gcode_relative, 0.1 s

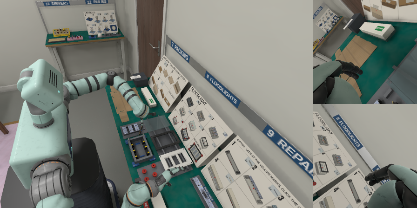R 506 -294 172, 77 0 -64, 63 17 75, 81, tips 13 -10 103, 18 89 104, 3 90 105. L 491 175 83, 0 0 -100, -9 -100 0, 81, tips 13 17 100, 17 -95 100, 3 -96 101. Base. Camera 268 -573 920, 30 68 -67, 93 -38 4

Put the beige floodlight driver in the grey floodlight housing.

T2 G91 G1 X-1.4 Y-2.7 Z-0.2 A-0.2 B0.0 C-4.1 S80.6
T2 M100 (thumb) 0.0 -1.5 0.8
T2 M100 (index) 0.0 2.2 1.6
T2 M100 (middle) 0.0 2.1 1.6
